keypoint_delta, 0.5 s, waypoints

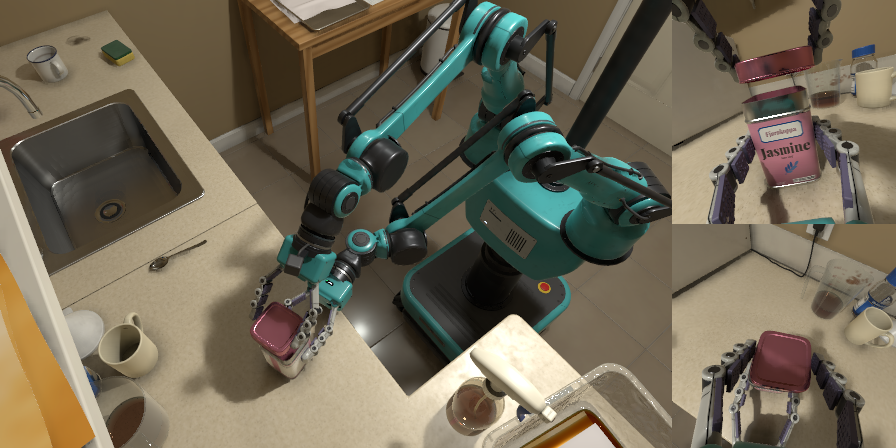R -119 731 290, -41 69 -60, -82 0 57, 81. L -106 823 293, -56 0 -83, -83 0 56, 74. Camera 883, -2 82 57, 100 2 0

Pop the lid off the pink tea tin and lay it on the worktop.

R415510571491499505507498494 L500500500465500524535499477
